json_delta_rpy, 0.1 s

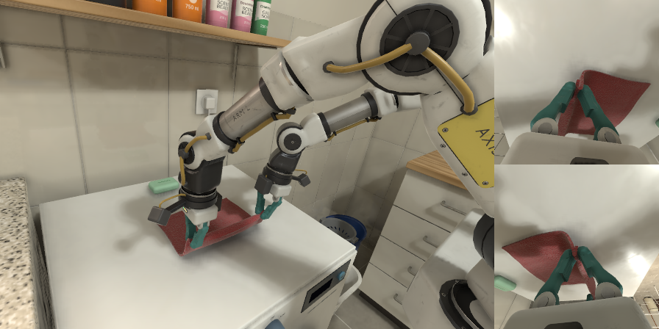R 475 178 905, 6 18 -98, -100 0 -6, 4. L 474 365 905, 4 2 -100, 100 0 4, 4. Camera 117 573 1256, 68 -61 -40, -62 -77 12

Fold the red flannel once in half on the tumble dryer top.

{"right": {"position": {"x": 16.8, "y": -0.4, "z": 7.0}, "rotation": {"roll": -0.2, "pitch": -2.1, "yaw": -0.2}, "grip": 0.00}, "left": {"position": {"x": 17.3, "y": 0.5, "z": 5.6}, "rotation": {"roll": 0.7, "pitch": -1.0, "yaw": -0.1}, "grip": 0.00}}
